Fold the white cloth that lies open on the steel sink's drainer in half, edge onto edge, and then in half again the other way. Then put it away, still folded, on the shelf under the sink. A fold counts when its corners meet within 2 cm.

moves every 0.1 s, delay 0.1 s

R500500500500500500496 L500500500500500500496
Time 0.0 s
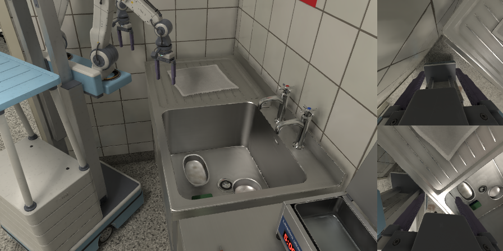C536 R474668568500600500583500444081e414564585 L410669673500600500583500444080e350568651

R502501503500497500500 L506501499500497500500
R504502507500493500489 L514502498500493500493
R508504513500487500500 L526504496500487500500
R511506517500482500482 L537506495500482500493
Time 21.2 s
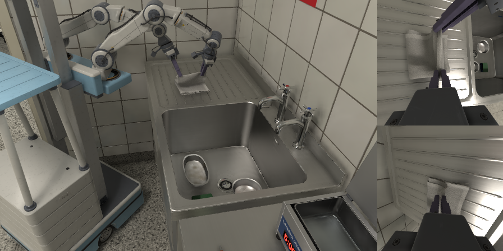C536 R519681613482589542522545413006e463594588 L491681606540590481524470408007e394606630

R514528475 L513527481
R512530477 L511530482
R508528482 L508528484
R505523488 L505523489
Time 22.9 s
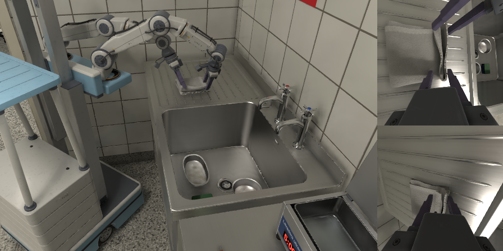C536 R524691602482589542522545413038e470603582 L495691598540590482524470407037e399619625

R502447496495500498509 L499467541510498494510
R503447494494500498500 L498474552512497493500
R503450490493499497505 L498481558514497492505
R503460489494500497500 L499489555514497492500
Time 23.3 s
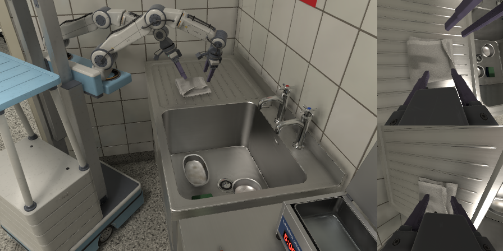C536 R525675601483591537523540411056e465596583 L495681608546588490524477405057e396609628

R503470489495500498500 L499494546512498493500
R502482492 L500497531508499496500
R501491495498500499500
hold
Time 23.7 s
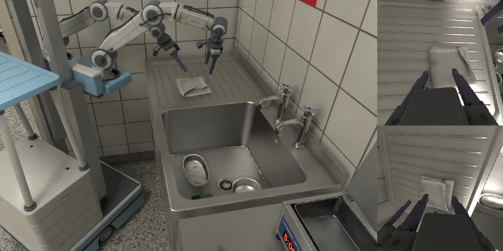C536 R526664597486594532524534409061e463593584 L495678624553585503524488404062e392602632

R500499500
hold
hold
L504507500
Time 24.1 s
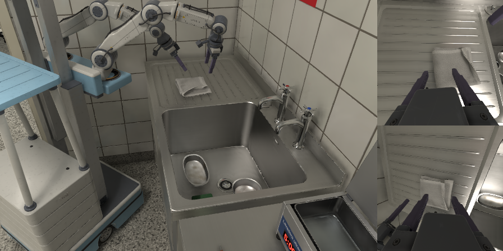C536 R526664597486594531524534409061e462592584 L495678625553585504525489404062e392602632

L508515500
L513525501
L516532503
L516535505
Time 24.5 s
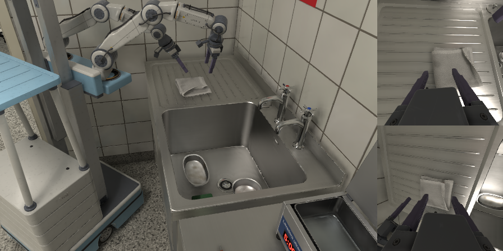C536 R526664597486594531524534409061e462592584 L497681625553585504525489404062e394605632

L513535507
L507530508
L502524510
L499517512
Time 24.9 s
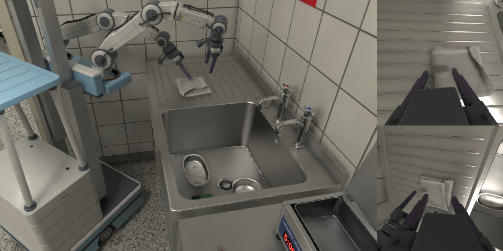C536 R526664597486594531524534409061e462592584 L502692627553585504525489404062e399615632

L497512513
L496507514
L496504514
L497502513
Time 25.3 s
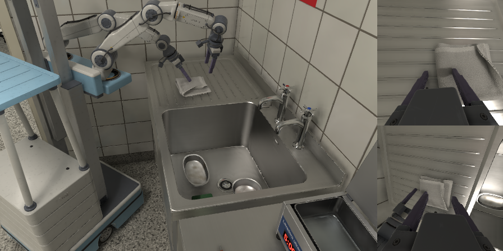C536 R526664597486594531524534409061e462592584 L501697631553585504525489404062e399616634

L498502510
L498501507
hold
hold
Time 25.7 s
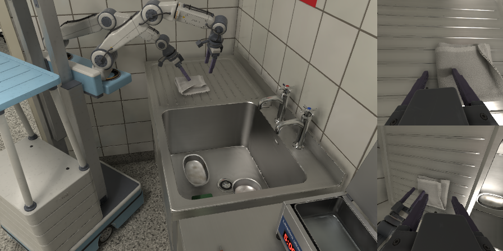C536 R526664597486594531524534409061e462592584 L501697634553585504524489404062e399615636

hold
hold
R499500502500495499500 L500500500
R497501504499491498497
R496503506498485497500
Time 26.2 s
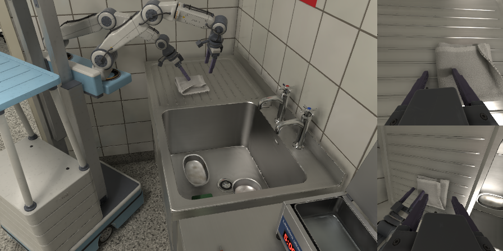C536 R526664597486594531525534409061e462592584 L500697635553585504525489404062e399615636

R494505508498480496496
R494506509498477495500
R494508510498476494500
R494509510498476494500
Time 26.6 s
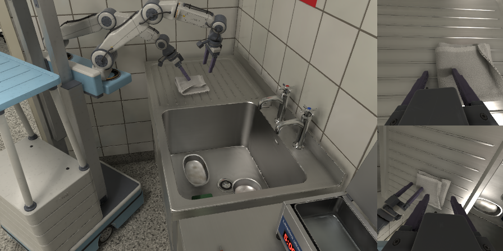C536 R524665599485595527540531414055e462592586 L501697635553585504525489404062e399615636

R494510510498476494496
R493512510497476494500
R493513510497476494500
R494514511497476494500
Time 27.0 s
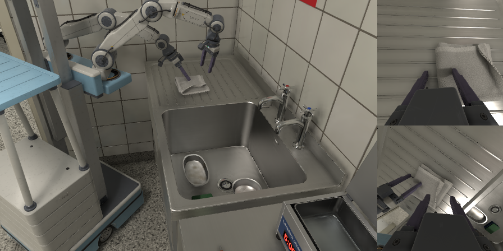C536 R522668602485597520565525429051e461590589 L501697635553585504525489404062e399615636

R494514511498476494496
R494515511498476495500
R493516510498476495500
R494517511497476494500
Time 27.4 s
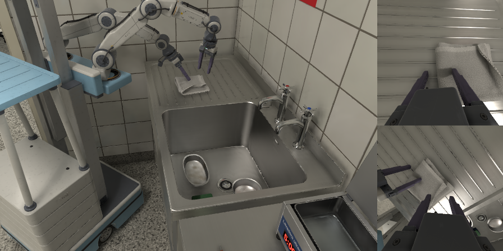C536 R520673606486598513583519448047e459589593 L501697635553585504525489404062e399615636

R494517511497476494496
R494517511498476494500
R494518511498476494500
R493521512498476494500
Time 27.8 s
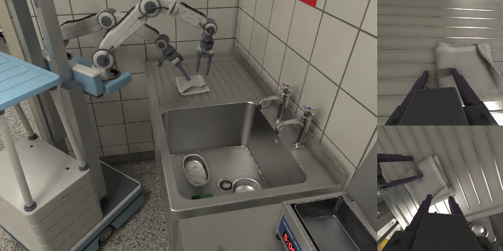C536 R519678609490599507595512471043e457587596 L501697635553585504525489404062e399615636

R493524514497476494496
R493527514497476494500
R494528513498476495500
R495528509498478495500
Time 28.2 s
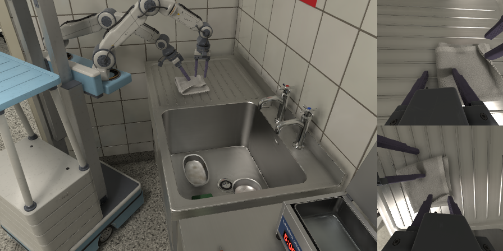C536 R517685613495600502600505496039e456587600 L501697635553585504525489404062e399615636

R497526504498481496500
R500521495499487497500
R502515486
R504508478
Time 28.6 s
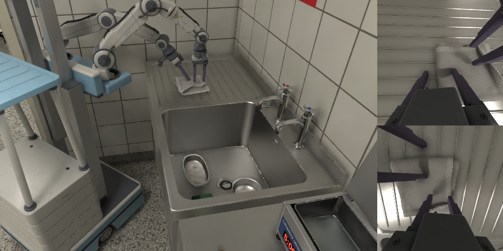C536 R515694615499600500598501518039e457588602 L501697635553585504525489404062e399615636

R504504475
R505501473
R505501474
R504500481500500500497
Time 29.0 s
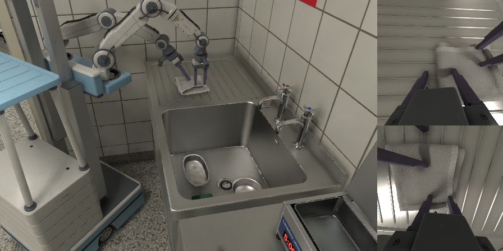C536 R517696608500600500598500521039e458589599 L501697635553585504525489404062e399615636

R502500489
hold
hold
hold
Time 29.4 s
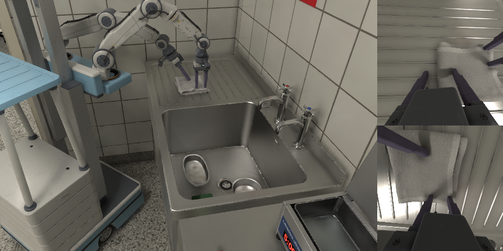C536 R518696603500600500598500521036e459589596 L501697635553585504525489404062e399615636

hold
R500500500500500500503
hold
hold
R500500500500500500497
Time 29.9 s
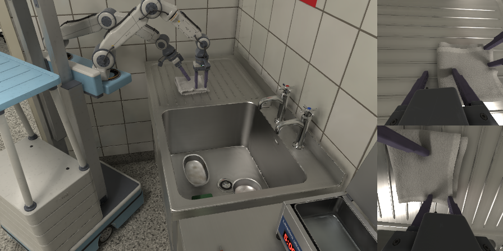C536 R517696603500600500598500521039e459589596 L501697635553585504525489404062e399615636

R501499500 L500500500500499500497
R503497498 L499496498497495501497
R506494496500500502500 L498491496492491503500
R508488495500500503500 L495483492488487505500
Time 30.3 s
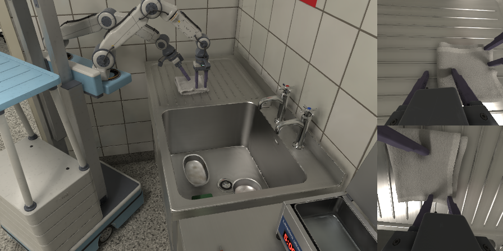C536 R518696603500600500598500521036e459589596 L500697635553585504526489404059e399615636

R508483496501500504500 L494476488486485506495
R507481498501500504503 L492475485485483507500
R506482500501500504500 L491477484484483507500
R505486501501500504500 L492484484483483507500
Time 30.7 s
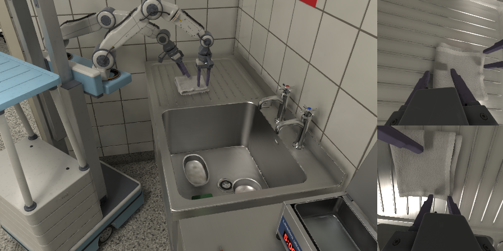C536 R520691602496600501598504521038e460590595 L499691632547588500541478411054e399613636

R504489501 L492490485483483507496
R504492500500500503500 L493494485483482507500
R503493501 L494497484484482507497
R503494501500500502500 L495497484484482507500
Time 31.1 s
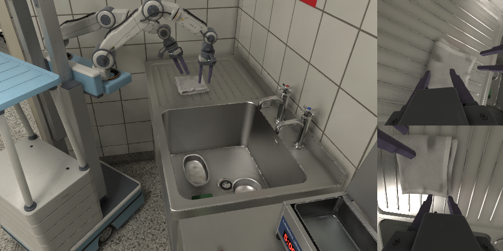C536 R522687602493600501598507521039e461591595 L496687627541591492559467426050e398613636

R503493501 L496497483484483506500
R503494501501500502500 L496497483484483506500
R503494501 L496498483484483507496
R502495501500500502500 L497498482483483507500
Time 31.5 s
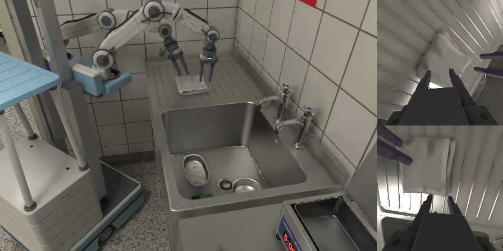C536 R523685602491600502597509521039e462592595 L495686622537592484574461445047e399615636

R502495501500500502500 L498498482483482507500
R502495501 L498498481483482507500
R503495501501500502500 L499498481484482507495
R502496501 L499498480484483507500
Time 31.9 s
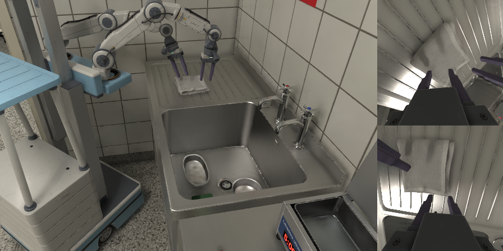C536 R524684603488599502597511521039e463593595 L494685616534591474586459468043e400617637

R502496501501500502500 L500499480484483506500
R501497501 L500499479484483506500
R501497501500500502500 L501499479483483506496
R502497501 L501499479483482507500
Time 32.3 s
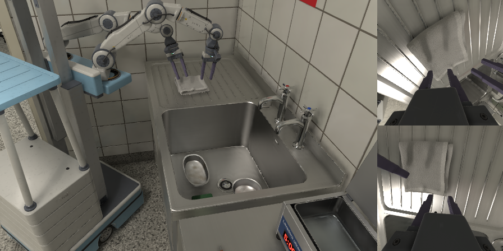C536 R524682603486599503597513521039e464594595 L494685610533588465592462492038e400618636

R501498501500500502500 L502500479483482507500
R501498501 L502500478484482507500
R501498501500500502500 L502499478484483506496
R501499501 L502499481486485505500
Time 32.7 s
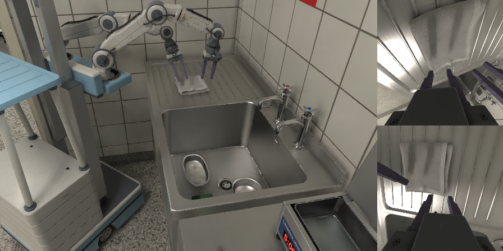C536 R525682603485599503597514521039e465596595 L494685603534583456594470516034e400618636

L502499485489488504500
L502499490493493503500
hold
L500500498
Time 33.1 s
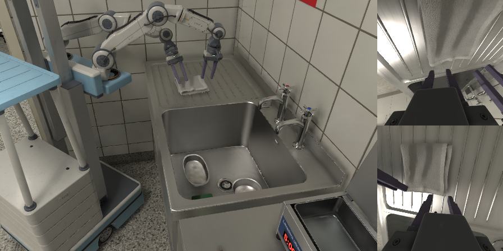C536 R525681603484599503597516521039e466597595 L494685598536579451592478532030e400618635

hold
hold
hold
R500508497501500500500 L498505496
R501517494 L497511491
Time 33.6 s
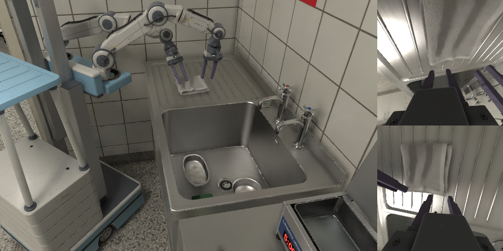C536 R525682603483599503597516521039e466597595 L495685597536579450592480534030e400618635

R501529491 L495520487
R501536490 L495525486500499499500
R501536493 L496527489
R500532495 L498524492
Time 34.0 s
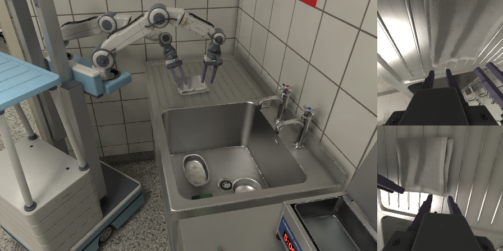C536 R525689601483599504596516521039e468599594 L493690594536579450592479534030e400619633

R500525498 L500520496
R500519499500500500500 L500516498
R500511500 L500511499
hold
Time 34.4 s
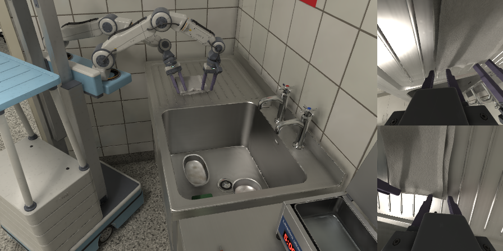C536 R525698600483599504596516521039e470603594 L493697592537578450591479535030e401621632

hold
hold
hold
R500501500
R500502500 L500501500
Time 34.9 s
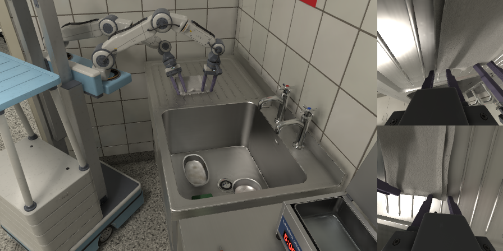C536 R525699600483599504596516521039e470604594 L493698592537578450591479535030e401622632

R500503500 L500502500
R500503500
hold
R500502500
hold
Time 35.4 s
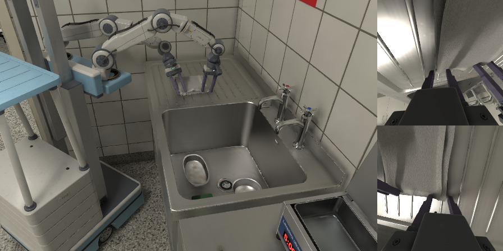C536 R525700600483599504596516521039e471604594 L493698592537578450591479535030e401622632

hold
R498502500500500500486 L500502500500500500490
R496503499500500500471 L501502500500500500490
R495502499 L501502500500500500479
R495501499500500500494 L501502500500500500480
R496502499500500500494 L501503500
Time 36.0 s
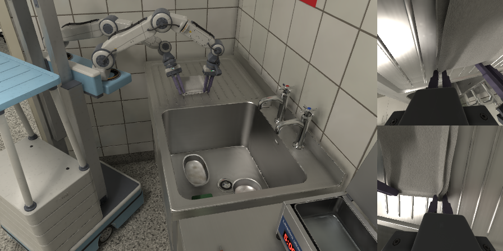C536 R524700600483599504596516521012e470603594 L493698592538578450591478535008e401622632

R497502499
L500503500
R498502500
R499503500500500500490
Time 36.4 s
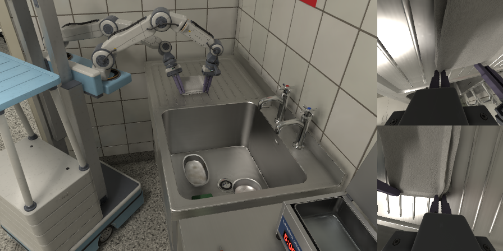C536 R523700600483599504596516521006e470602593 L494698592538578450591478535004e402623632

hold
hold
R499498500499500500500 L500499500
R499492501498500500500 L500494501500500501500
R499482502496500499500 L499485503500501501500
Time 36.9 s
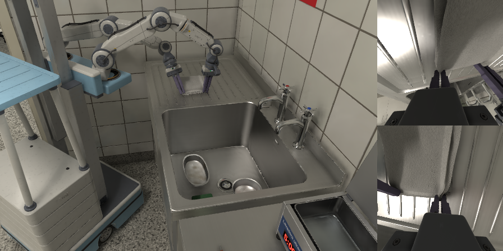C536 R523700600483599504597516521005e470602593 L494698592537578450591479535004e402623632

R499473504495500499500 L499476506
R498467507493500499500 L498469509
R498464509492500498500 L498466512
R497463513492500498500 L497465516
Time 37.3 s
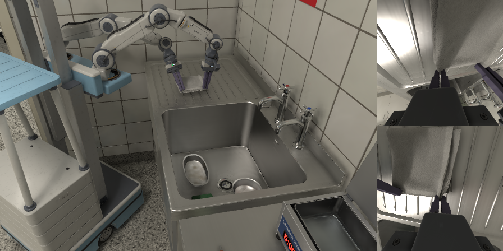C536 R523693601484599499597516520005e467599595 L493693594536578449592479534004e401620633

R496463517492500498500 L496465519
R495467522491500498500 L494468523
R494470526491500499500 L494472527
R493476530492500499500 L493477531
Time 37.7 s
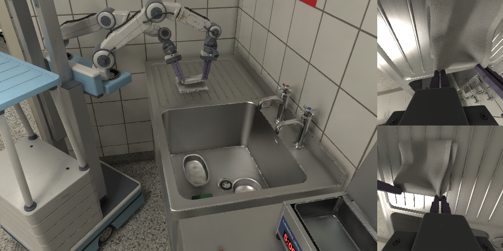C536 R522682606486599490597515519005e463594600 L492682599536578449592479534004e398613636

R493482531493500499500 L493482531
R494489528495500499500 L493488529500500501500
R495493523496500499500 L495493523
R497497515 L496497515
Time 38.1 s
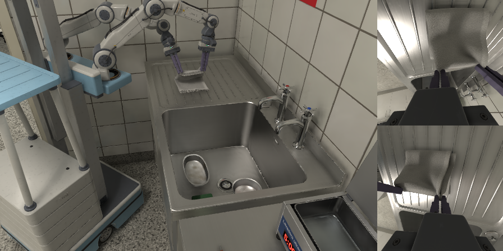C536 R520675615487598482597516518005e460593607 L490676609536578449592479534004e396608641

hold
L499499503
hold
hold
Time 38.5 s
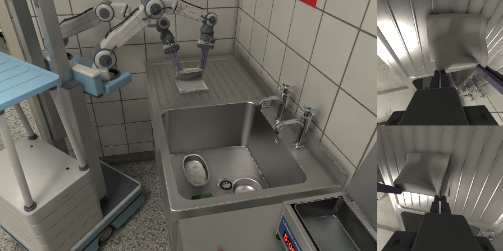C536 R519675618488597480597516518005e460593609 L490675612536578449592480534004e396607643

hold
R502504494501501500500 L502504495
R504510488503501500500 L504509489500500499500
R506517480505501501500 L506516481
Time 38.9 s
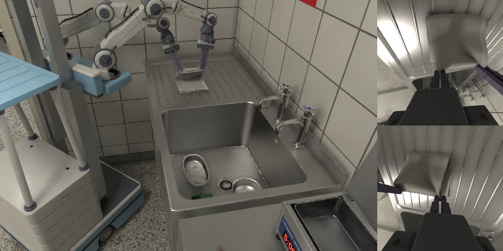C536 R519675618488597480597516517005e460593609 L490675612536578449592480534004e396607643

R507523476506500501500 L507521477
R508525475506500501500 L507524476500500499500
R507527477507500501500 L507525478
R506527479507500501500 L506525480
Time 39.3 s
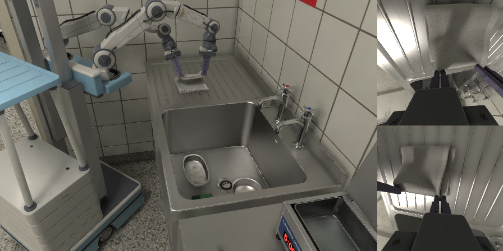C536 R522682611487598487597516518005e462594604 L492682605536578449592479534004e398611640

R506527481508500501500 L505526482
R505526484508500501500 L504524485
R504524488507500501500 L503522488
R503520491506500501500 L503518491
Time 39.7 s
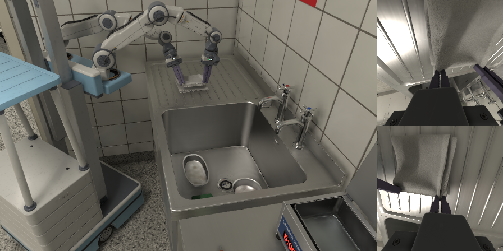C536 R523691605485599495597515519005e466598599 L493690600537578449592479534004e400617637

R502514494505500501500 L502514494
R501509497 L501508497
hold
R500501500501500500500 L500502500
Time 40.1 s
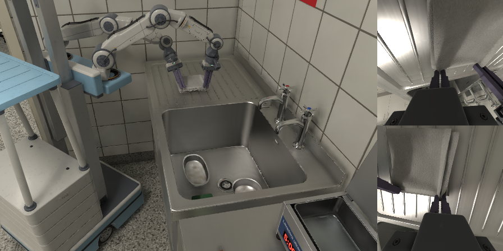C536 R524695603484599500597515520005e468600596 L494694598537578449592479534004e401621635

hold
hold
hold
R500499500500500500519 L500499500500500500520
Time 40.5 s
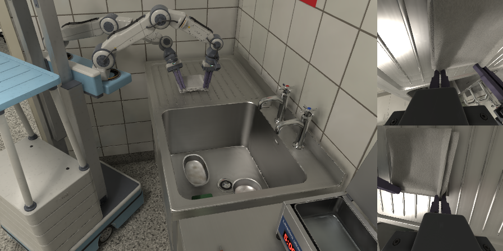C536 R524695603484599501597515520005e468601596 L494694598537578449592479534004e401621635

R500497500500500500521 L499496500500500500523
R503490500 L498489500
R505482501500502501504 L497482500501501499503
R505475500500507501500 L497477503506506497500
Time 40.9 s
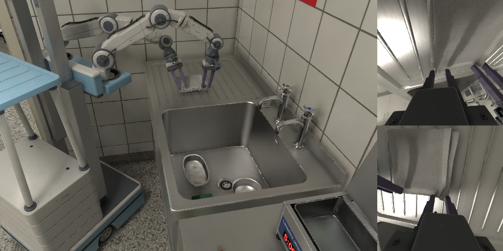C536 R524694603484599501597515520031e468600596 L494692598537578449592479534030e401620635

R504472500500513502504 L497475507510511496504
R502471499500517503500 L499476511514515494500
R501472499500519503503 L500479515515516494503
R500475499500520503500 L500483517516517494500
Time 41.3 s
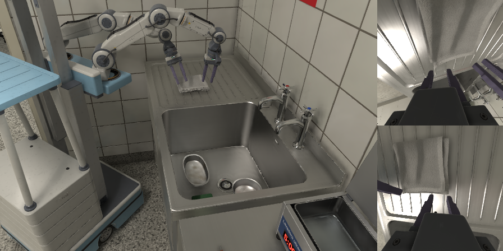C536 R526685603482598503598518507037e468599595 L493685600535581453594471521037e400616635

R500478499501520503500 L500487517516517494500
R500481499501520503500 L500491517516517493500
R500484499501520503504 L500493516516517493505
R500485499500520503500 L500494516516517493500
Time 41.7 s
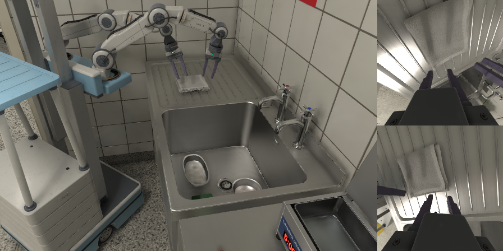C536 R526679603480598508597521486042e467599594 L493681605534586462593463498042e400616635

R500486499500520504500 L500495515516517493500
R501486498500520504500 L500496515516517494500
R500486498501520504505 L500497515516517494505
R500487499501521503500 L500497515516517494500
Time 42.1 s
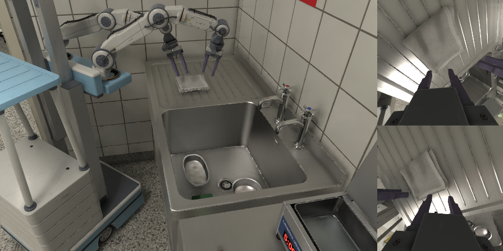C536 R526674602479597512591524465047e467599592 L493680610534589470587458474047e399615635

R500487499500521503500 L500497515516517493500
R500488499500520503500 L500496515516517493500
R500488499500520503504 L500497515516517493504
R500489498501520503500 L500497515516518493500
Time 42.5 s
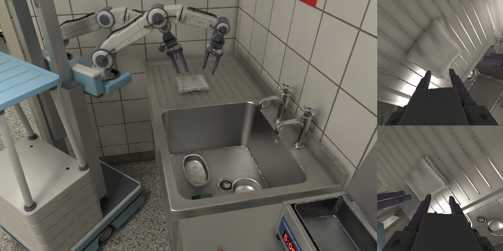C536 R526670602479596517580527446051e467598590 L494679615536591480577458452051e398613634

R500489498501520503500 L500498515516518494503
R500490498501520503500 L500497515516517493500
R500491499500520503504 L500498515516517493500
R499492499500520503500 L500498516516517493500
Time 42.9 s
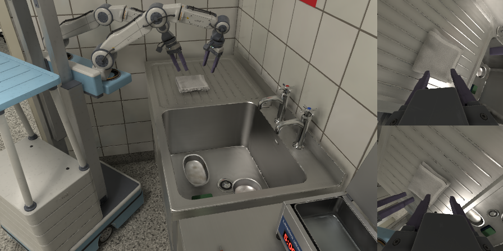C536 R526667602480595523565530430055e466597588 L494678620540591488563463431054e396609634

R499493498500520503503 L500499516516517494505
R499494498500520503500 L501498516516517494500
R500495498501520503500 L500498515516517493500
R500496499501520503500 L500499515516517493500
